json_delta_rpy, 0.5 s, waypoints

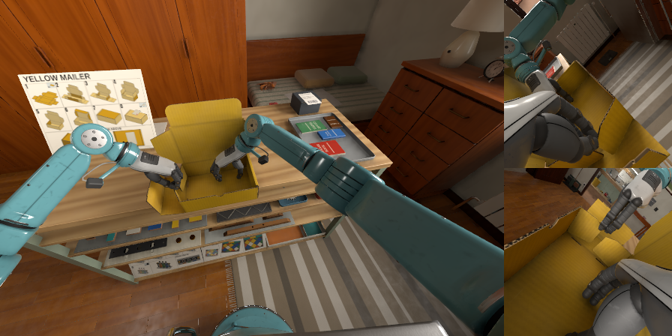R 563 49 838, 0 1 -100, -5 100 1, 52, tips 16 13 124, 21 80 125, 4 80 125. L 496 221 889, 5 0 -100, -14 99 -1, 0, tips 17 -51 122, 21 -59 124, 4 -49 123. Base. Head -4 48. Camera 156 -5 1332, 67 -5 -74, -7 -100 0

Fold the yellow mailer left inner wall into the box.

{"right": {"position": {"x": -1.3, "y": -2.5, "z": -10.9}, "rotation": {"roll": 0.1, "pitch": 0.2, "yaw": 0.0}, "grip": 0.55, "thumb": {"thumb_x": -2.3, "thumb_y": -1.3, "thumb_z": 0.1}, "index": {"index_x": 0.8, "index_y": 0.3, "index_z": 0.1}, "middle": {"middle_x": 0.0, "middle_y": -0.5, "middle_z": 0.0}}, "left": {"position": {"x": -18.4, "y": -40.3, "z": -4.6}, "rotation": {"roll": -0.2, "pitch": 3.0, "yaw": -0.4}, "thumb": {"thumb_x": 1.1, "thumb_y": -12.9, "thumb_z": -6.3}, "index": {"index_x": -0.2, "index_y": 9.3, "index_z": -3.2}, "middle": {"middle_x": -0.2, "middle_y": 3.3, "middle_z": -1.2}}, "base": {"forward": -0.3, "left": 0.4, "turn_left": 0.0}}
